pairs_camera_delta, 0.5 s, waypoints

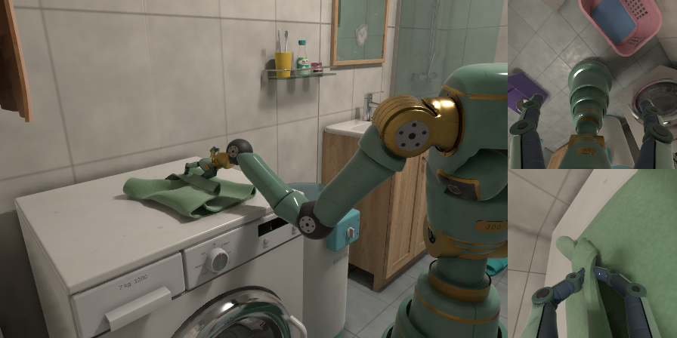R -179 19 951, -83 35 43, 55 57 61, 0, tips 0 -7 94, 0 4 94. L 421 62 360, 4 95 30, -100 1 8, 83, tips 0 50 96, 0 -49 97. Camera 1204, -3 -95 -30

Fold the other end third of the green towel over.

R: position x=+1 y=+0 z=+0 rotation rx=+0.0 ry=-0.1 rz=-0.1 thumb thumb_x=+0 thumb_y=+22 thumb_z=-16 index index_x=+0 index_y=-30 index_z=-27 | L: position x=+0 y=+0 z=+0 rotation rx=-0.1 ry=+0.0 rz=+0.1
